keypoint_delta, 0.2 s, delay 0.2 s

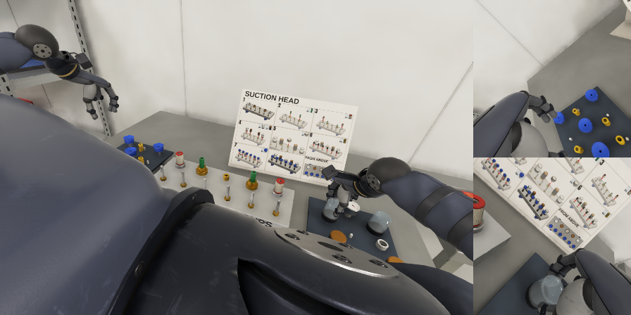R 316 428 429, 1 100 0, 15 0 99, 36, tips 15 22 125, 24 73 125, 6 73 125, -9 40 65, -21 39 58. L -394 284 637, 0 100 0, -32 0 -95, 52, tips 15 -13 124, 24 -80 125, 6 -80 125, -10 -40 66, -21 -39 60. Base. Camera 489, 5 55 83, 100 -8 0

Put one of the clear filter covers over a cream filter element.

R500463500503501516498501485t501521494i499488498m500489497r499500495l501500496 L500500500t500500500i500500500m500500500r500500501l499500500 B500500500
